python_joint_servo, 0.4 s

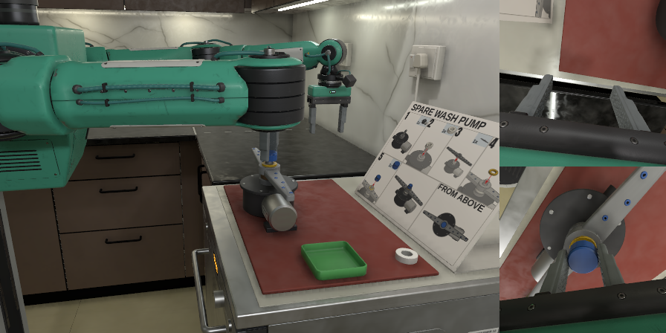R joints 92 18 -89 94 -89 91 -61, 571 1 154, 0 1 -100, 68 73 1, 37. L joints 92 13 -85 50 -92 95 -56, 776 118 184, 0 0 -100, -100 5 0, 75. Torso joints 633. Base. Camera 299 -899 425, 23 92 -31, 97 -24 1
right.servo_j([1.600, 0.316, -1.552, 1.640, -1.546, 1.588, -1.066])
right.gripper.move(0.037)
left.servo_j([1.612, 0.230, -1.488, 0.873, -1.604, 1.662, -0.974])
left.gripper.move(0.075)
torso.move(0.633)
base.move(0.000, 0.000, 0.000)

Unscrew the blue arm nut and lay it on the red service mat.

right.servo_j([1.609, 0.313, -1.553, 1.635, -1.541, 1.596, -1.959])
right.gripper.move(0.000)
left.servo_j([1.614, 0.229, -1.487, 0.869, -1.603, 1.665, -0.976])
torso.move(0.631)
